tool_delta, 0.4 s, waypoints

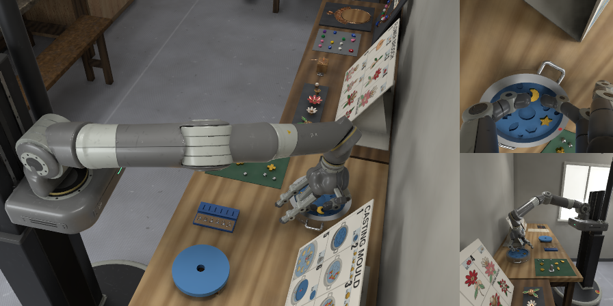R 246 1089 906, -8 100 -1, -98 -8 -17, 15, tips 0 -22 157, 30 114 166, 0 17 160, -30 112 167. Camera 1122, -1 69 72, 100 1 0

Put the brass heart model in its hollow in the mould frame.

R424556482501500499510t500496500i500509492m500505500r500512491
